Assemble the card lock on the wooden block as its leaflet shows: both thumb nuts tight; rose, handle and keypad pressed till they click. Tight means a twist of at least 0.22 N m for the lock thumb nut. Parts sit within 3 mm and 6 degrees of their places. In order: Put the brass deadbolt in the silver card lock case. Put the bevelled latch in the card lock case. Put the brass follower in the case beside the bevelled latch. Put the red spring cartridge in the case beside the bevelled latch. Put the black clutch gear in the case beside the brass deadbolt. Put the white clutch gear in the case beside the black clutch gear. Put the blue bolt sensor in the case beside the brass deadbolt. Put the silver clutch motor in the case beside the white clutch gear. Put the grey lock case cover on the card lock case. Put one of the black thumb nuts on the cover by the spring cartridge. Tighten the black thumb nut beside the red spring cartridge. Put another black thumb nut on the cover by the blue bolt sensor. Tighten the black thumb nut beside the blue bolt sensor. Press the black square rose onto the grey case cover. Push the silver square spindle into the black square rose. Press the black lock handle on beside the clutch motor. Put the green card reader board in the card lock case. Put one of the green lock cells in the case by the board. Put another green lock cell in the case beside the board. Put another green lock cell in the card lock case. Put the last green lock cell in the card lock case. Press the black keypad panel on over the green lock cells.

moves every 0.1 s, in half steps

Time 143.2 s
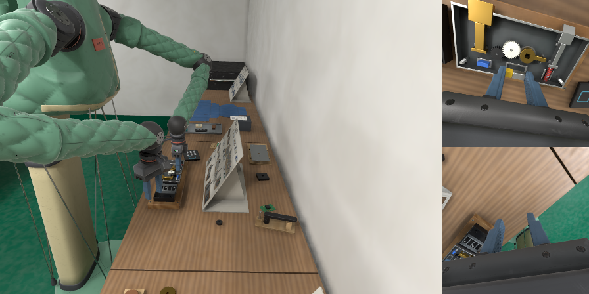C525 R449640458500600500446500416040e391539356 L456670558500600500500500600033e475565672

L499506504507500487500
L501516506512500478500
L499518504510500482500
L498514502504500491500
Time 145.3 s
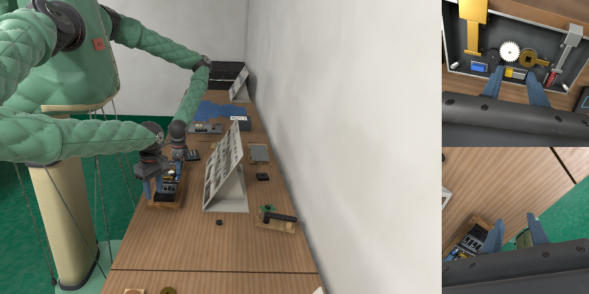C525 R449640458500600500446500416040e391539356 L456675559499600500499500600040e474567671

L499450506500498498500e509472508
L506448534500488498500e495464534
L516458564500478500500e473464566
L524466594500468502500e451460592
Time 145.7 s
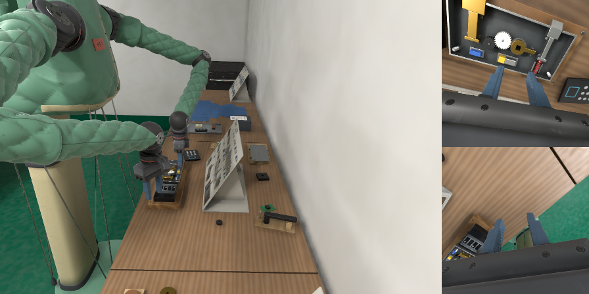C525 R449640457500600500446500416040e391539356 L457666563500600500493500600040e472560680

L533474612500462500500e440456600
L540482618500460500500e432458599
L543486614500460500540e430460588
L547490613500460500540e430462578
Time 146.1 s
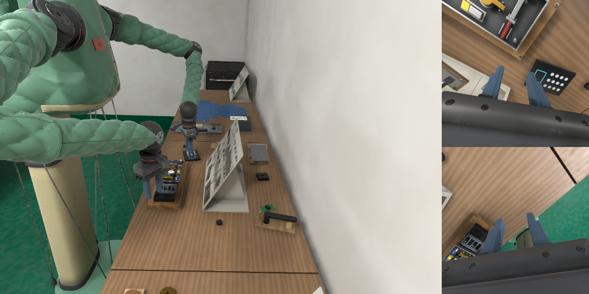C525 R449640458500600500446500416040e391539356 L467661590500600500462500592040e457551703

L552492610500462500540e436462567
L559494605500462500540e445468553
L570498603502460500538e453474542
L581504589500460500500e473482523
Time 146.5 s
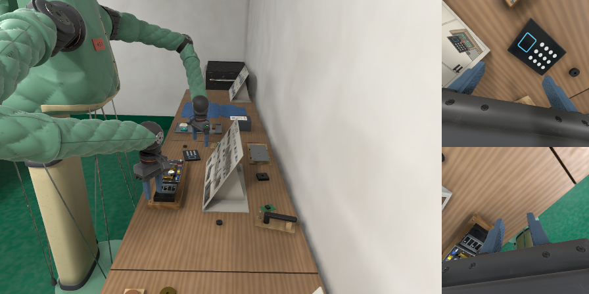C525 R449640457500600500445500416040e391539356 L481660613499600500436500577110e443543716

L596506573500460498500e495488507
L606510553500462498500e519502485
L612514532500462500500e538510471
L615516514500462500500
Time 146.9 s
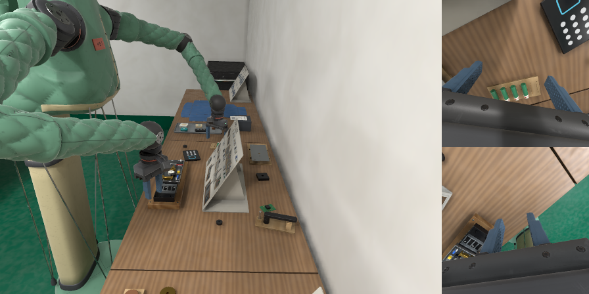C525 R449640458500600500446500416040e391539356 L504663625499600500416500555110e445542715

L622516503500460498500
L621516497502460498500
L617516496502462498500e563526437
L616518498500462498500e562528433
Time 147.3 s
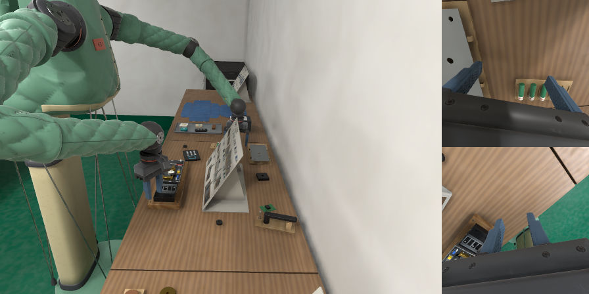C525 R449640458500600500446500416040e391538356 L531667625499600500404499527110e456548704

L616520500500462498500e561530428
L607522503500470498500e557532426
L595522502500482498500e551532426
L577522503500490498500
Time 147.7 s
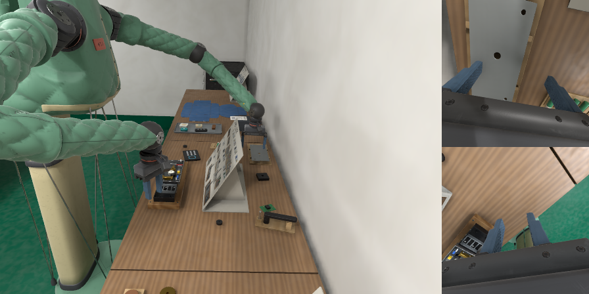C525 R449640458500600500446500416040e391538356 L555672624499600500400499505110e467553690

L551518502
L524510503
hold
hold
